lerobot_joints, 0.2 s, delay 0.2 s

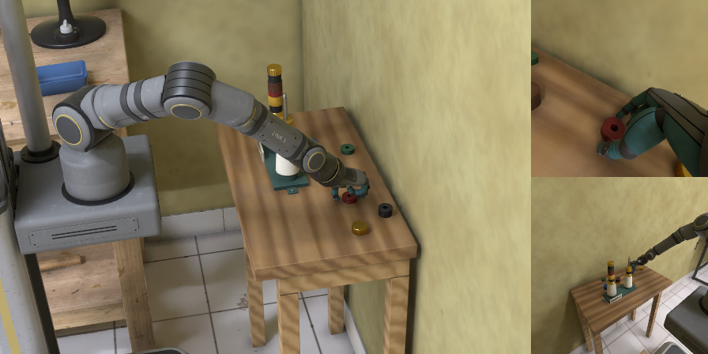R joints 40 61 38 94 -52 2 35, 592 -1 13, 2 37 -93, 100 -7 0, 28, tips 13 11 105, 12 67 105, 5 36 62. Torso joints 526. Base. Camera 172 -1542 1129, 13 82 -55, 98 -18 -5
{"j1.pos": 40.2, "j2.pos": 60.8, "j3.pos": 38.1, "j4.pos": 94.2, "j5.pos": -52.0, "j6.pos": 1.9, "j7.pos": 34.5, "grip.pos": 35, "thumb_x.pos": 12.6, "thumb_y.pos": 10.8, "thumb_z.pos": 104.6, "index_x.pos": 12.4, "index_y.pos": 67.2, "index_z.pos": 105.3, "middle_x.pos": 5.3, "middle_y.pos": 36.2, "middle_z.pos": 62.2, "t1.pos": 525.9, "forward.pos": 0.0, "left.pos": 0.0, "turn_left.pos": 0.0}

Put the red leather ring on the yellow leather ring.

{"j1.pos": 40.0, "j2.pos": 60.8, "j3.pos": 37.9, "j4.pos": 94.2, "j5.pos": -51.9, "j6.pos": 1.6, "j7.pos": 34.6, "grip.pos": 10, "thumb_x.pos": 12.8, "thumb_y.pos": 17.0, "thumb_z.pos": 104.7, "index_x.pos": 12.5, "index_y.pos": 58.5, "index_z.pos": 105.4, "middle_x.pos": 5.3, "middle_y.pos": 36.2, "middle_z.pos": 62.3, "t1.pos": 525.9, "forward.pos": 0.1, "left.pos": 0.0, "turn_left.pos": 0.0}
